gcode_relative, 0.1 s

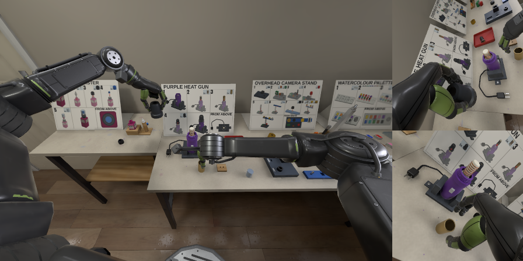R 449 76 83, 0 0 -100, 97 26 0, 54, tips 15 13 124, 23 82 126, 6 81 126, -10 40 66, -21 39 60. L 549 310 249, 0 0 -100, -64 76 0, 35, tips 15 -21 124, 24 -70 125, 7 -72 125, -10 -43 55, -22 -42 51. Base. Camera 105 22 548, 74 17 -66, 23 -97 0

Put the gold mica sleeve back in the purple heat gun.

T1 G91 G1 X0.9 Y0.6 Z-9.7 A0.0 B0.0 C0.0 S48.6
T1 M100 (thumb) 0.1 4.1 -1.0
T1 M100 (index) 0.0 -0.2 -1.0
T1 M100 (middle) 0.3 -1.9 -1.0
T1 M100 (little) 0.0 1.0 -1.1
T2 G91 G1 X0.0 Y0.0 Z0.0 A0.0 B0.0 C0.0 S19.6
